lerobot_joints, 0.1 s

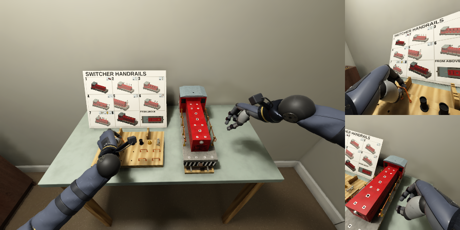R joints 71 71 -71 117 -111 50 -122, 535 -231 977, 4 42 -90, 100 0 5, 4, tips 15 32 125, 16 60 125, 6 43 74, -10 40 66, -21 39 59. L joints 15 34 -36 116 -25 -72 96, 579 233 856, 63 -9 -77, -63 -64 -44, 0, tips 9 -46 120, 18 -48 122, 6 -44 65, -10 -42 59, -22 -40 54. Torso joints 655. Base. Camera 135 -2 1375, 76 -2 -65, -2 -100 0
{"right_j1.pos": 71.1, "right_j2.pos": 71.2, "right_j3.pos": -70.6, "right_j4.pos": 117.5, "right_j5.pos": -110.6, "right_j6.pos": 50.3, "right_j7.pos": -121.7, "right_grip.pos": 5, "right_thumb_x.pos": 15.4, "right_thumb_y.pos": 32.5, "right_thumb_z.pos": 124.9, "right_index_x.pos": 15.8, "right_index_y.pos": 60.4, "right_index_z.pos": 125.4, "right_middle_x.pos": 6.5, "right_middle_y.pos": 43.3, "right_middle_z.pos": 74.2, "right_ring_x.pos": -9.6, "right_ring_y.pos": 39.8, "right_ring_z.pos": 66.4, "right_little_x.pos": -21.0, "right_little_y.pos": 39.4, "right_little_z.pos": 59.4, "left_j1.pos": 15.2, "left_j2.pos": 34.3, "left_j3.pos": -35.9, "left_j4.pos": 115.9, "left_j5.pos": -24.7, "left_j6.pos": -72.1, "left_j7.pos": 96.0, "left_grip.pos": 0, "left_thumb_x.pos": 8.7, "left_thumb_y.pos": -46.4, "left_thumb_z.pos": 120.1, "left_index_x.pos": 17.7, "left_index_y.pos": -48.4, "left_index_z.pos": 121.9, "left_middle_x.pos": 6.3, "left_middle_y.pos": -44.4, "left_middle_z.pos": 65.4, "left_ring_x.pos": -10.4, "left_ring_y.pos": -42.3, "left_ring_z.pos": 59.1, "left_little_x.pos": -21.6, "left_little_y.pos": -40.3, "left_little_z.pos": 54.0, "t1.pos": 655.2, "forward.pos": 0.0, "left.pos": 0.0, "turn_left.pos": 0.0}

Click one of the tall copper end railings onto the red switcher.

{"right_j1.pos": 71.1, "right_j2.pos": 71.2, "right_j3.pos": -70.6, "right_j4.pos": 117.5, "right_j5.pos": -110.6, "right_j6.pos": 50.3, "right_j7.pos": -121.7, "right_grip.pos": 5, "right_thumb_x.pos": 15.5, "right_thumb_y.pos": 32.2, "right_thumb_z.pos": 124.1, "right_index_x.pos": 15.3, "right_index_y.pos": 60.0, "right_index_z.pos": 125.3, "right_middle_x.pos": 6.4, "right_middle_y.pos": 43.5, "right_middle_z.pos": 73.7, "right_ring_x.pos": -9.6, "right_ring_y.pos": 39.7, "right_ring_z.pos": 66.5, "right_little_x.pos": -20.8, "right_little_y.pos": 39.4, "right_little_z.pos": 59.5, "left_j1.pos": 16.1, "left_j2.pos": 36.5, "left_j3.pos": -36.6, "left_j4.pos": 116.7, "left_j5.pos": -21.6, "left_j6.pos": -70.9, "left_j7.pos": 92.4, "left_grip.pos": 0, "left_thumb_x.pos": 14.5, "left_thumb_y.pos": -37.2, "left_thumb_z.pos": 123.6, "left_index_x.pos": 16.0, "left_index_y.pos": -57.2, "left_index_z.pos": 124.8, "left_middle_x.pos": 6.3, "left_middle_y.pos": -43.4, "left_middle_z.pos": 70.0, "left_ring_x.pos": -10.4, "left_ring_y.pos": -40.1, "left_ring_z.pos": 64.1, "left_little_x.pos": -21.2, "left_little_y.pos": -39.5, "left_little_z.pos": 58.2, "t1.pos": 655.2, "forward.pos": 0.0, "left.pos": 0.0, "turn_left.pos": 0.0}
